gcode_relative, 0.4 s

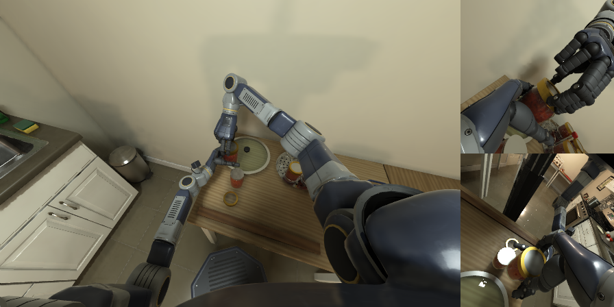R 519 -112 248, 0 0 -100, -85 53 0, 63, tips 15 8 124, 24 87 125, 6 85 126, -10 43 56, -22 42 51. L 517 -132 188, 0 -100 -7, -100 0 1, 96, tips 15 12 123, 21 -106 124, 4 -106 125, -12 -107 121, -27 -103 103. Base. Camera 108 -18 742, 60 -14 -79, -23 -97 0

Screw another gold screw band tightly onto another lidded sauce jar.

T1 G91 G1 X-1.0 Y1.2 Z-0.1 A0.0 B0.0 C0.0 S47.7
